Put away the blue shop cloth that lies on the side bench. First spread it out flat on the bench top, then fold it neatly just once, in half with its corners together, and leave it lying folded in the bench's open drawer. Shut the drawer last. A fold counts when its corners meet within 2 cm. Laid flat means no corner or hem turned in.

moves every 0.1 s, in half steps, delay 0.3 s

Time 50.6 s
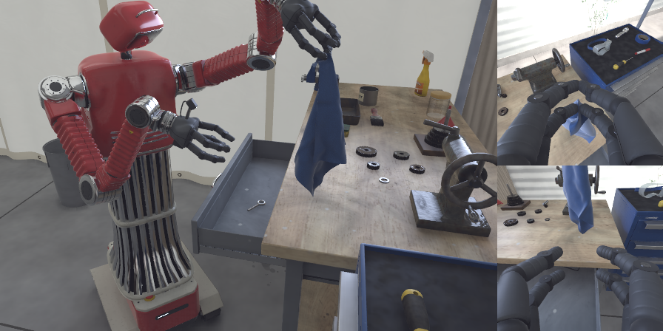C527 R486609488592538487486500401044t518470647i518530646m482530646r482470646e388654511 L547542480558558442429500430000t518503648i518493649m482491647r482507647e512561576

hold
hold
hold
hold
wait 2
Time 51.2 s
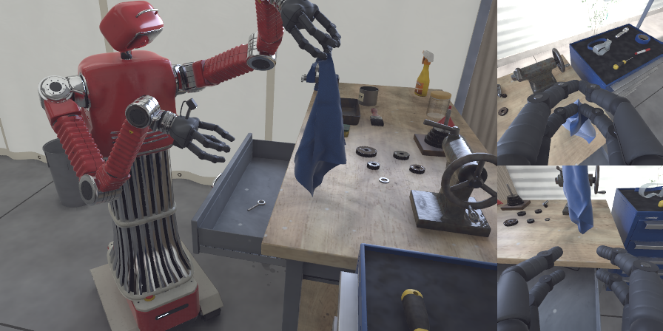C527 R486609488592538487486500401044t518470647i518530646m482530646r482470646e388654511 L547542480558558442429500430000t518503648i518493649m482491647r482507647e512561576

hold
hold
hold
hold
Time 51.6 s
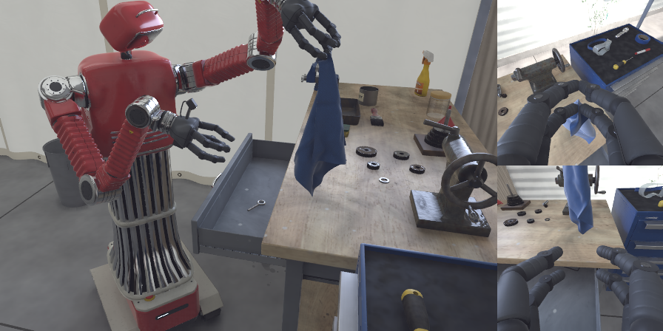C527 R486609488592538487486500401044t518470647i518530646m482530646r482470646e388654511 L547542480558558442429500430000t518503648i518493649m482491647r482507647e512561576

hold
hold
hold
hold
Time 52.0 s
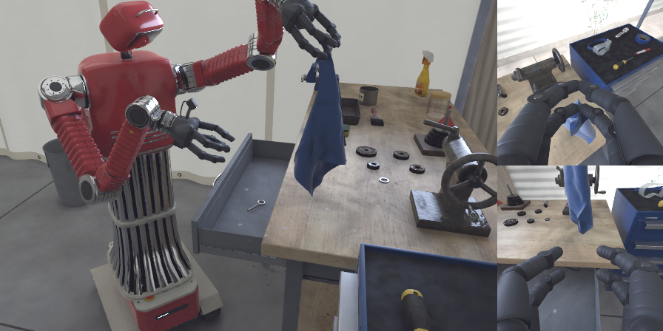C527 R486609488592538487486500401044t518470647i518530646m482530646r482470646e388654511 L547542480558558442429500430000t518503648i518493649m482491647r482507647e512561576

hold
hold
hold
hold
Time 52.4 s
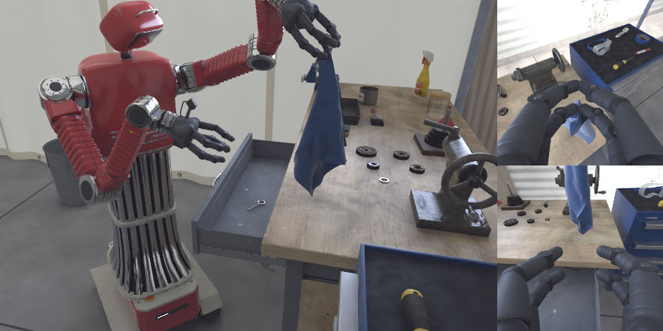C527 R486609488592538487486500401044t518470647i518530646m482530646r482470646e388654511 L547542480558558442429500430000t518503648i518493649m482491647r482507647e512561576

hold
hold
hold
hold
hold
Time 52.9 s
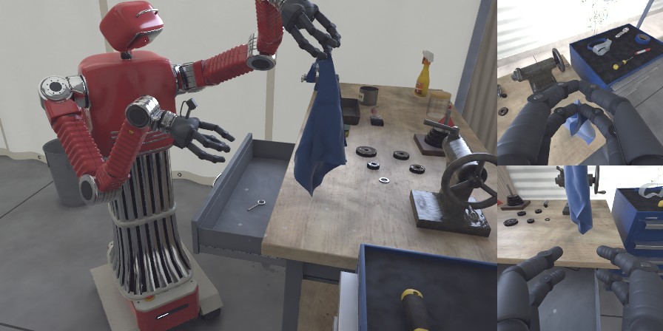C527 R486609488592538487486500401044t518470647i518530646m482530646r482470646e388654511 L547542480558558442429500430000t518503648i518493649m482491647r482507647e512561576

hold
hold
hold
hold
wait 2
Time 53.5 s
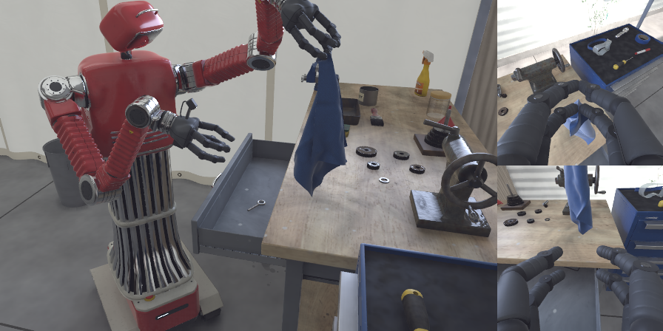C527 R486609488592538487486500401044t518470647i518530646m482530646r482470646e388654511 L547542480558558442429500430000t518503648i518493649m482491647r482507647e512561576

hold
hold
hold
hold
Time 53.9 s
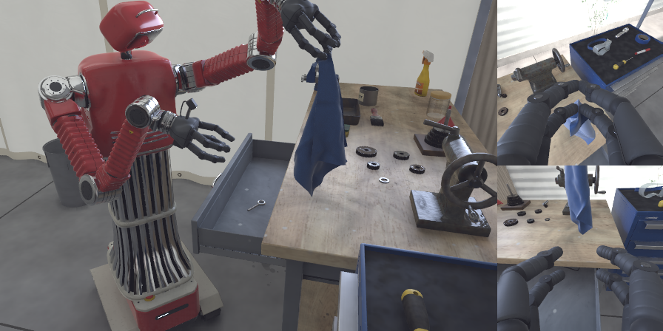C527 R486609488592538487486500401044t518470647i518530646m482530646r482470646e388654511 L547542480558558442429500430000t518503648i518493649m482491647r482507647e512561576

hold
hold
hold
hold
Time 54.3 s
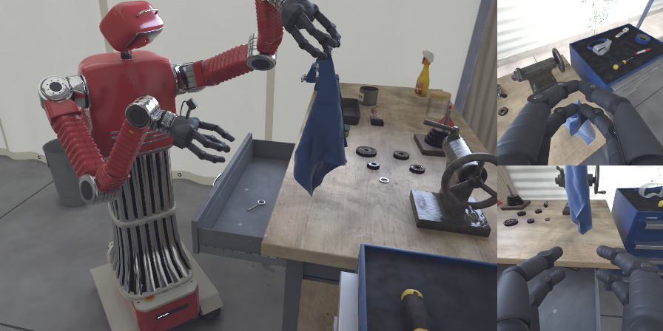C527 R486609488592538487486500401044t518470647i518530646m482530646r482470646e388654511 L547542480558558442429500430000t518503648i518493649m482491647r482507647e512561576

hold
hold
hold
hold
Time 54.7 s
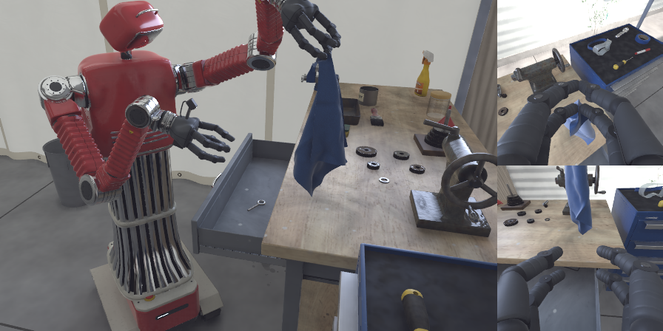C527 R486609488592538487486500401044t518470647i518530646m482530646r482470646e388654511 L547542480558558442429500430000t518503648i518493649m482491647r482507647e512561576

hold
hold
hold
hold
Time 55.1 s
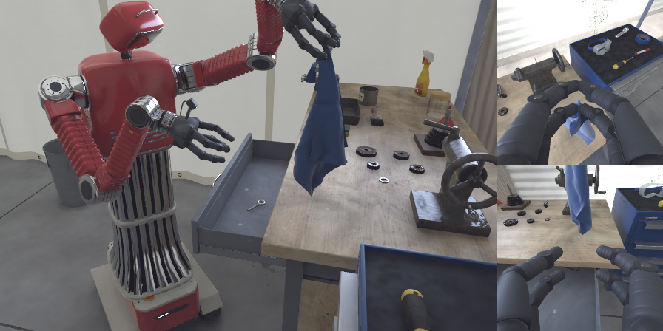C527 R486609488592538487486500401044t518470647i518530646m482530646r482470646e388654511 L547542480558558442429500430000t518503648i518493649m482491647r482507647e512561576

hold
hold
hold
hold
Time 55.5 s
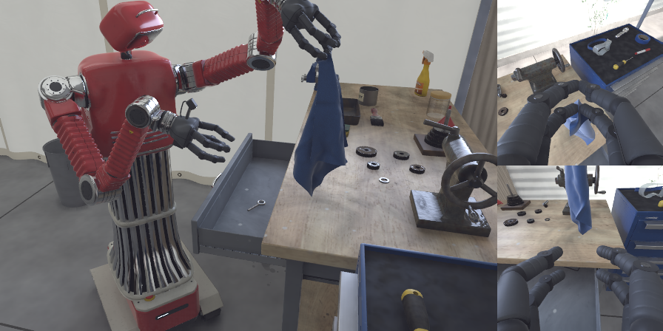C527 R486609488592538487486500401044t518470647i518530646m482530646r482470646e388654511 L547542480558558442429500430000t518503648i518493649m482491647r482507647e512561576

hold
hold
hold
hold
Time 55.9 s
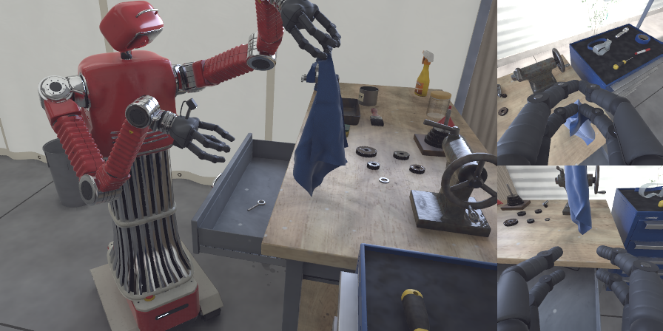C527 R486609488592538487486500401044t518470647i518530646m482530646r482470646e388654511 L547542480558558442429500430000t518503648i518493649m482491647r482507647e512561576

hold
hold
hold
hold
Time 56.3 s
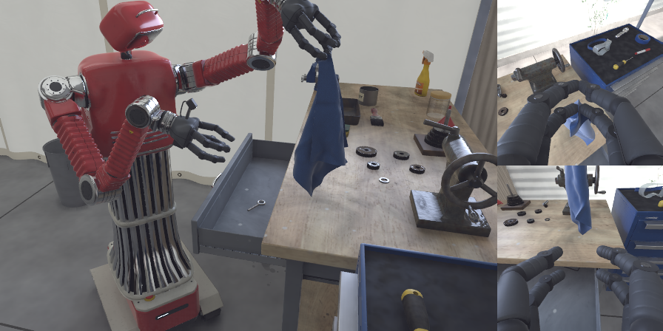C527 R486609488592538487486500401044t518470647i518530646m482530646r482470646e388654511 L547542480558558442429500430000t518503648i518493649m482491647r482507647e512561576

hold
hold
hold
hold
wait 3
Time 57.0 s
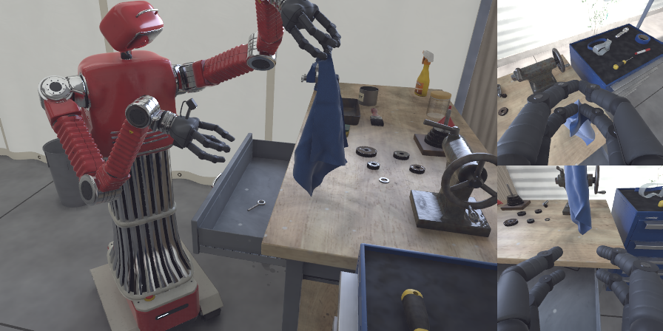C527 R486609488592538487486500401044t518470647i518530646m482530646r482470646e388654511 L547542480558558442429500430000t518503648i518493649m482491647r482507647e512561576

hold
hold
hold
hold
hold
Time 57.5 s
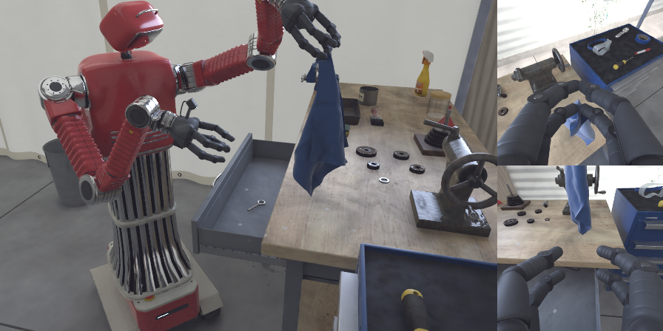C527 R486609488592538487486500401044t518470647i518530646m482530646r482470646e388654511 L547542480558558442429500430000t518503648i518493649m482491647r482507647e512561576

hold
hold
hold
hold
hold
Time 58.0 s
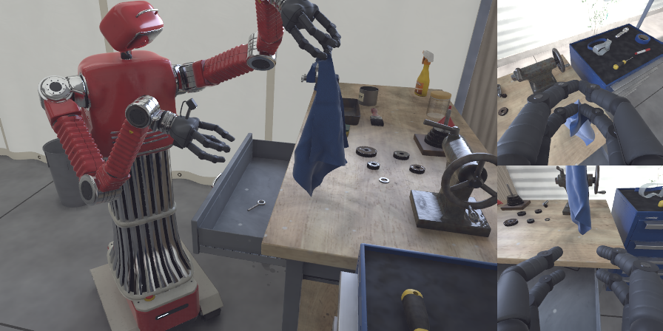C527 R486609488592538487486500401044t518470647i518530646m482530646r482470646e388654511 L547542480558558442429500430000t518503648i518493649m482491647r482507647e512561576

hold
hold
hold
hold
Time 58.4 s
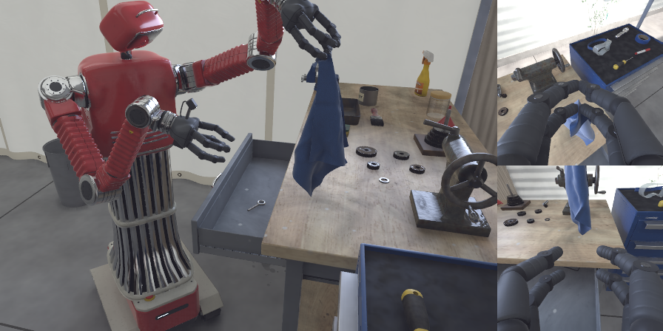C527 R486609488592538487486500401044t518470647i518530646m482530646r482470646e388654511 L547542480558558442429500430000t518503648i518493649m482491647r482507647e512561576

hold
hold
hold
hold
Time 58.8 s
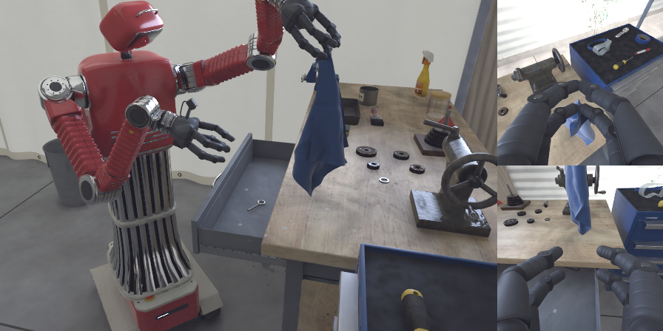C527 R486609488592538487486500401044t518470647i518530646m482530646r482470646e388654511 L547542480558558442429500430000t518503648i518493649m482491647r482507647e512561576

hold
hold
hold
hold
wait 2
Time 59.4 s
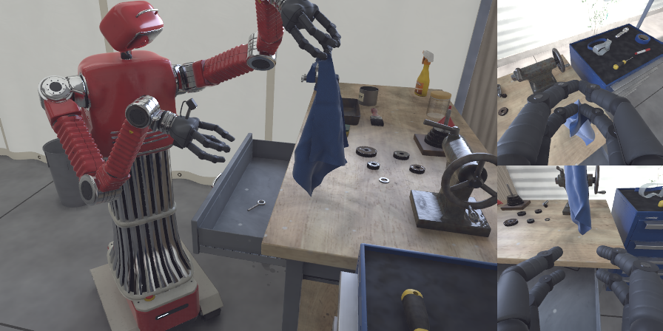C527 R486609488592538487486500401044t518470647i518530646m482530646r482470646e388654511 L547542480558558442429500430000t518503648i518493649m482491647r482507647e512561576

hold
hold
hold
hold
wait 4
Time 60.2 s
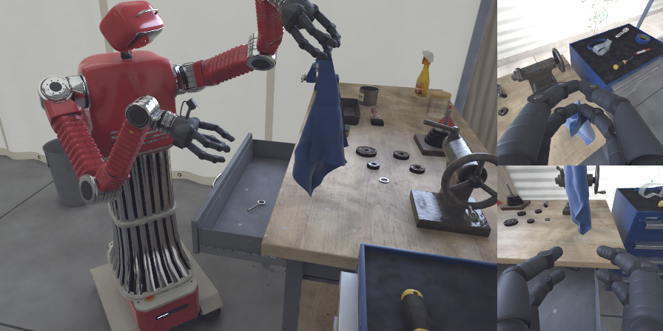C527 R486609488592538487486500401044t518470647i518530646m482530646r482470646e388654511 L547542480558558442429500430000t518503648i518493649m482491647r482507647e512561576

hold
hold
hold
hold
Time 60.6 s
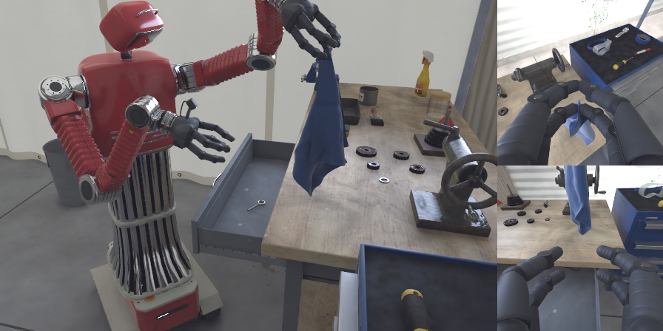C527 R486609488592538487486500401044t518470647i518530646m482530646r482470646e388654511 L547542480558558442429500430000t518503648i518493649m482491647r482507647e512561576

hold
hold
hold
hold
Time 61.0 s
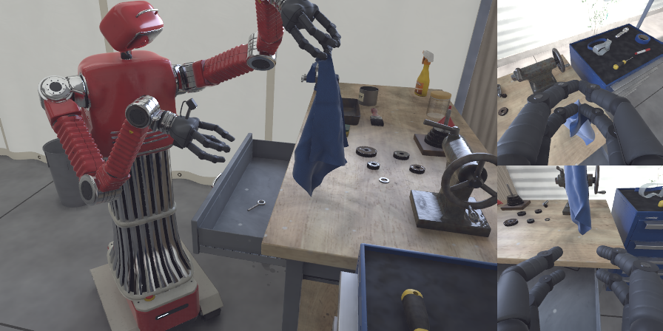C527 R486609488592538487486500401044t518470647i518530646m482530646r482470646e388654511 L547542480558558442429500430000t518503648i518493649m482491647r482507647e512561576

hold
hold
hold
hold
hold
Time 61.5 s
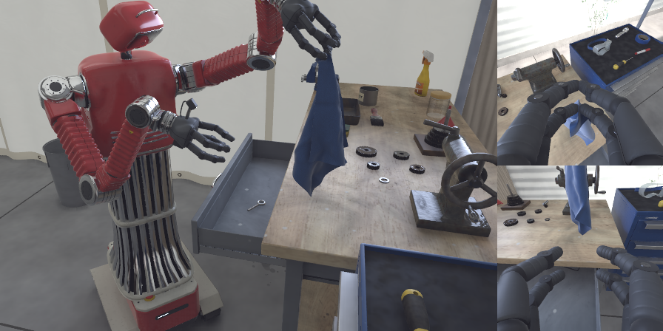C527 R486609488592538487486500401044t518470647i518530646m482530646r482470646e388654511 L547542480558558442429500430000t518503648i518493649m482491647r482507647e512561576

hold
hold
hold
hold
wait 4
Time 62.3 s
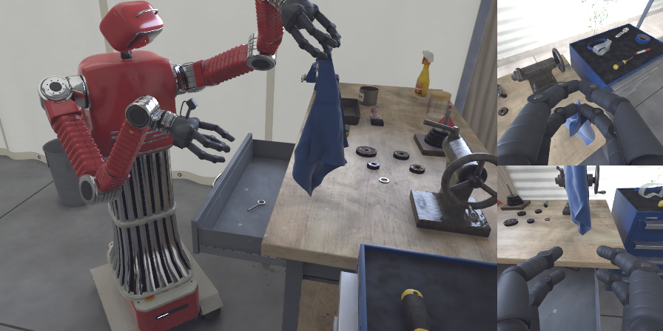C527 R486609488592538487486500401044t518470647i518530646m482530646r482470646e388654511 L547542480558558442429500430000t518503648i518493649m482491647r482507647e512561576

hold
hold
hold
hold
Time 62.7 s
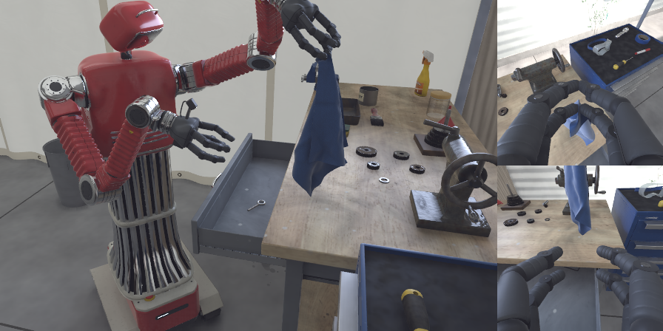C527 R486609488592538487486500401044t518470647i518530646m482530646r482470646e388654511 L547542480558558442429500430000t518503648i518493649m482491647r482507647e512561576

hold
hold
hold
hold
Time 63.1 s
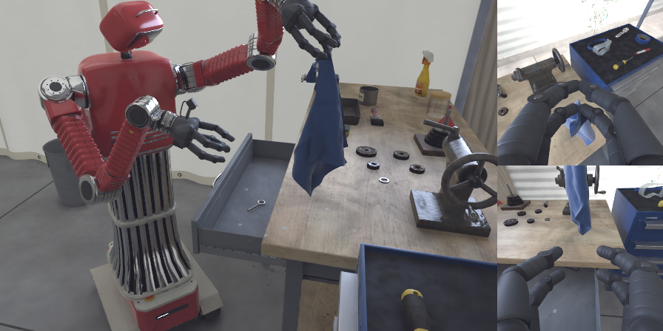C527 R486609488592538487486500401044t518470647i518530646m482530646r482470646e388654511 L547542480558558442429500430000t518503648i518493649m482491647r482507647e512561576

hold
hold
hold
hold
hold
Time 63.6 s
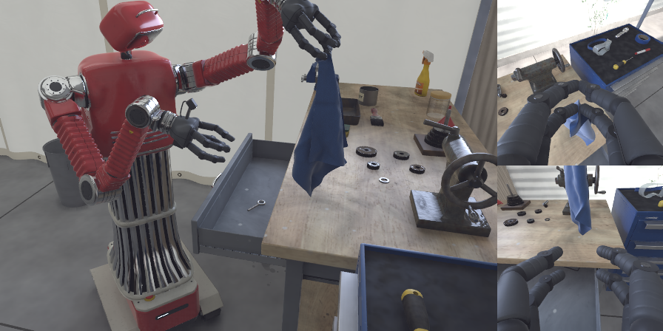C527 R486609488592538487486500401044t518470647i518530646m482530646r482470646e388654511 L547542480558558442429500430000t518503648i518493649m482491647r482507647e512561576

hold
hold
hold
hold
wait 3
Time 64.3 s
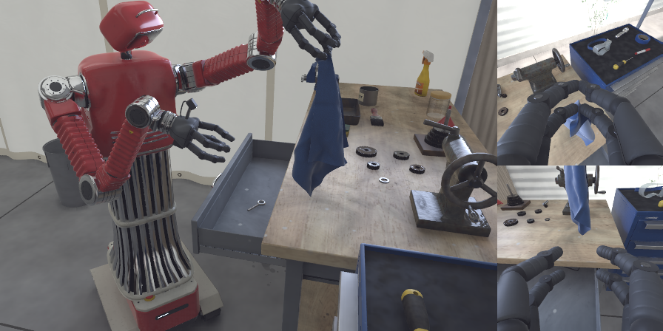C527 R486609488592538487486500401044t518470647i518530646m482530646r482470646e388654511 L547542480558558442429500430000t518503648i518493649m482491647r482507647e512561576

R500500500t500502500i500499500m500499500r500501500 L496498520498504499500
R503504499t500504500i500496500m500496500r500504500 L495502542498508499500
R509508499498498499500t500507498i500491498m500491498r500509498 L494506572500512500500
R512510495498496499500t500501500i500499500m500499500r500501500 L490506589500516500500
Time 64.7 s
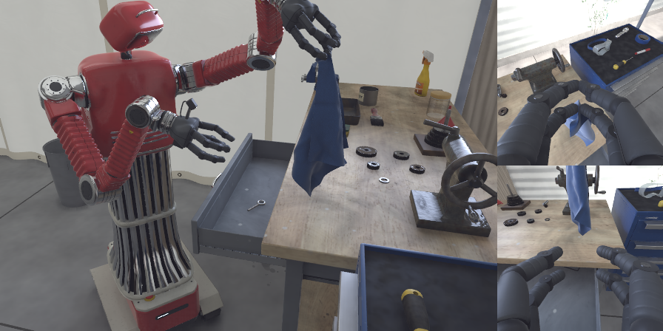C527 R486609488592538487486500401044t518470647i518530646m482530646r482470646e388654511 L547542480558558442429500430000t518503648i518493649m482491647r482507647e512561576

R511512491500494500500t500502500i500498500m500498500r500502500 L488506601500520500500
R511514493t500499501i500502501m500502501r500498501 L490510604501520503500
R513514492500496500500 L488518597501520503500
R513516492500496500500 L486526582502520501500
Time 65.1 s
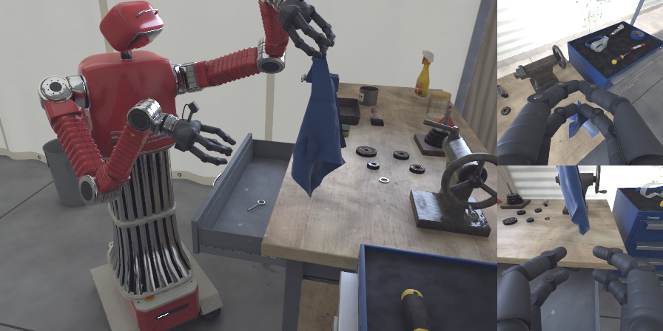C527 R488611487592537488487500401033t518475646i518524646m482524646r482476646e387654511 L545543493553557437423500436000t518503648i518493649m482491647r482507647e522567588

R513514492500496500500 L489540541505516504500
R511516491500496500500 L490552499507510504500
R511514491500496500500 L490556467507506504500
R511512491500496500500 L489550455507504504500
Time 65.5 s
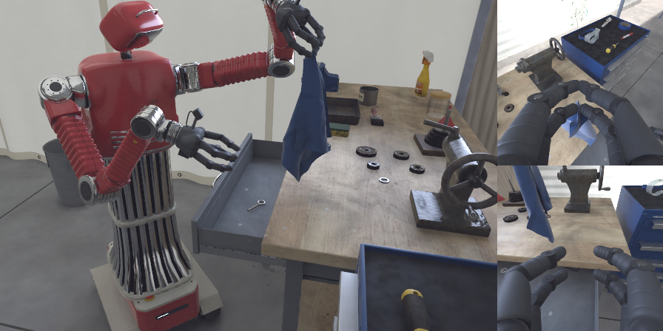C527 R491615485592538491491500400035t518474647i518526646m482526646r482474646e387654511 L543548512544557430415500447000t518503648i518493649m482491647r482507647e530575606

R511510493498496499500 L489536448
R508510494498496499500 L487528441502504501500
R510512495501496498500 L486524439502504501500
R511512493500496500500 L487522437
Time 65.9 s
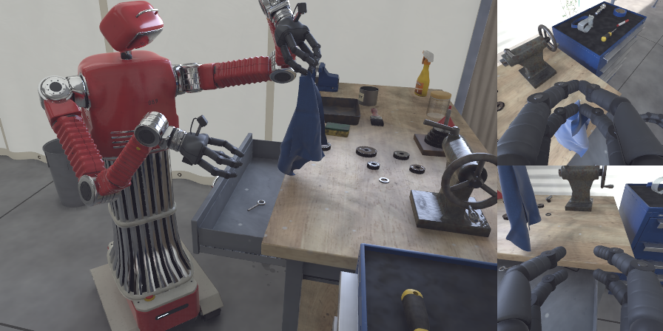C527 R494618483592538494494500400035t518474647i518526646m482526646r482474646e387654511 L541559508538561431412500452000t518503648i518493649m482491647r482507647e531580606

R511512493500496500500 L485522436502502501500
R511510493500496500500 L484522438
R508508494 L489518448502502501500
R505504497500498500500 L491514462
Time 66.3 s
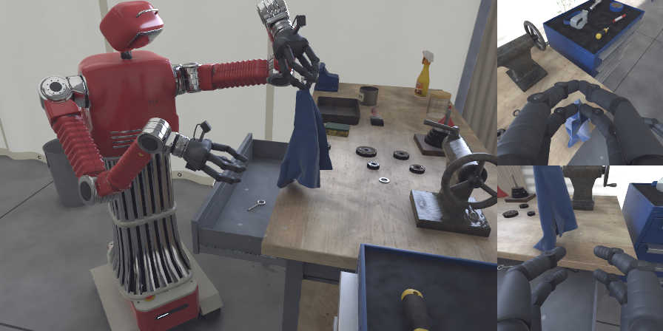C527 R496622481593538497497500400035t518474647i518526646m482526646r482474646e387654511 L539565495536563431411500454000t518503648i518493649m482491647r482507647e529581597

R502502501 L494504479
L496498494
hold
hold
